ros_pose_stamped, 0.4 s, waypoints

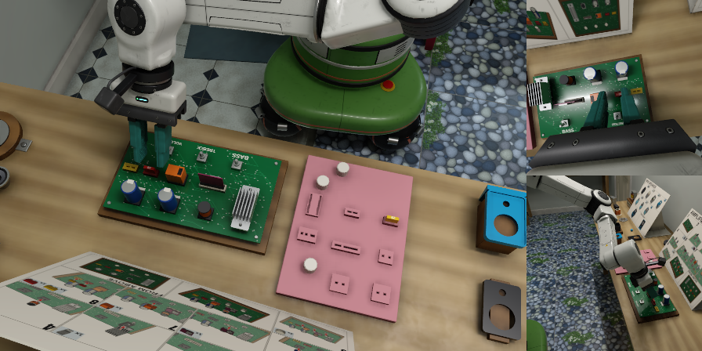R 768 -337 862, 44 -5 -89, -9 -100 1, 26. Camera 1109 -104 1499, -46 -8 -89, -15 99 -1
pose: {position: {x: 0.7680, y: -0.3374, z: 0.8621}, orientation: {x: 0.972, y: -0.042, z: 0.229, w: 0.014}}
gripper: {position: 0.0260}

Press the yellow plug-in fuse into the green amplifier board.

pose: {position: {x: 0.7775, y: -0.1811, z: 0.8660}, orientation: {x: 0.972, y: -0.042, z: 0.229, w: 0.013}}
gripper: {position: 0.0310}
